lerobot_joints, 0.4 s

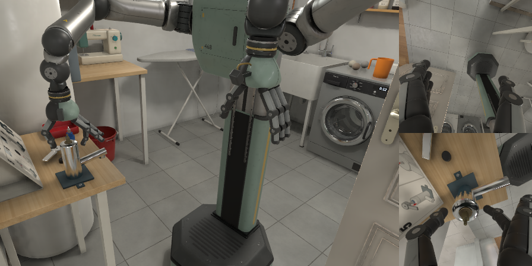R joints 100 26 -117 76 -69 14 -11, 621 -206 136, 0 0 -100, -88 47 0, 69, tips 0 -44 145, 23 101 131, 0 43 146, -23 102 129. L joints 153 55 -141 124 -77 29 -123, 422 332 332, 0 0 -100, 0 -100 0, 126, tips 0 76 145, 23 -74 147, 0 -74 147, -23 -74 147. Torso joints 779. Base. Camera 913 622 573, -67 -60 -44, -68 73 5
{"right_j1.pos": 99.7, "right_j2.pos": 26.0, "right_j3.pos": -117.3, "right_j4.pos": 76.0, "right_j5.pos": -69.3, "right_j6.pos": 13.6, "right_j7.pos": -11.2, "right_grip.pos": 55, "right_thumb_x.pos": 0.0, "right_thumb_y.pos": -44.2, "right_thumb_z.pos": 145.2, "right_index_x.pos": 23.0, "right_index_y.pos": 100.6, "right_index_z.pos": 131.0, "right_middle_x.pos": 0.0, "right_middle_y.pos": 42.6, "right_middle_z.pos": 146.4, "right_ring_x.pos": -23.0, "right_ring_y.pos": 102.3, "right_ring_z.pos": 129.3, "left_j1.pos": 153.0, "left_j2.pos": 55.1, "left_j3.pos": -140.8, "left_j4.pos": 124.3, "left_j5.pos": -77.0, "left_j6.pos": 28.7, "left_j7.pos": -122.8, "left_grip.pos": 100, "left_thumb_x.pos": 0.0, "left_thumb_y.pos": 75.7, "left_thumb_z.pos": 144.9, "left_index_x.pos": 23.0, "left_index_y.pos": -74.1, "left_index_z.pos": 146.5, "left_middle_x.pos": 0.0, "left_middle_y.pos": -74.1, "left_middle_z.pos": 146.5, "left_ring_x.pos": -23.0, "left_ring_y.pos": -74.1, "left_ring_z.pos": 146.5, "t1.pos": 779.2, "forward.pos": 0.0, "left.pos": 0.0, "turn_left.pos": 0.0}

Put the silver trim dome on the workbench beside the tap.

{"right_j1.pos": 98.9, "right_j2.pos": 25.9, "right_j3.pos": -117.4, "right_j4.pos": 75.8, "right_j5.pos": -68.7, "right_j6.pos": 13.0, "right_j7.pos": -11.2, "right_grip.pos": 55, "right_thumb_x.pos": 0.0, "right_thumb_y.pos": -43.8, "right_thumb_z.pos": 145.2, "right_index_x.pos": 23.0, "right_index_y.pos": 102.8, "right_index_z.pos": 128.9, "right_middle_x.pos": 0.0, "right_middle_y.pos": 41.9, "right_middle_z.pos": 146.8, "right_ring_x.pos": -23.0, "right_ring_y.pos": 102.4, "right_ring_z.pos": 129.2, "left_j1.pos": 153.0, "left_j2.pos": 55.1, "left_j3.pos": -140.8, "left_j4.pos": 124.3, "left_j5.pos": -77.0, "left_j6.pos": 28.7, "left_j7.pos": -122.8, "left_grip.pos": 100, "left_thumb_x.pos": 0.0, "left_thumb_y.pos": 75.8, "left_thumb_z.pos": 144.9, "left_index_x.pos": 23.0, "left_index_y.pos": -74.1, "left_index_z.pos": 146.5, "left_middle_x.pos": 0.0, "left_middle_y.pos": -74.1, "left_middle_z.pos": 146.5, "left_ring_x.pos": -23.0, "left_ring_y.pos": -74.1, "left_ring_z.pos": 146.5, "t1.pos": 779.2, "forward.pos": -0.1, "left.pos": 0.0, "turn_left.pos": 0.0}
